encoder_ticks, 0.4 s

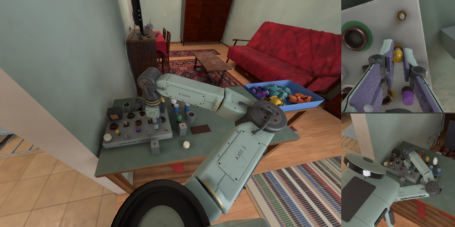R joints 65 98 -76 125 -75 97 -13, 607 -10 84, 0 0 -100, -97 26 0, 12. Torso joints 619. Base. Camera 236 -14 531, 69 -13 -71, -18 -98 0
2788,3163,1189,3468,1191,3152,1898,12,619,0,0,2048

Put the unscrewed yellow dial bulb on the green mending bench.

2787,3160,1190,3466,1192,3157,1452,9,621,0,0,2048
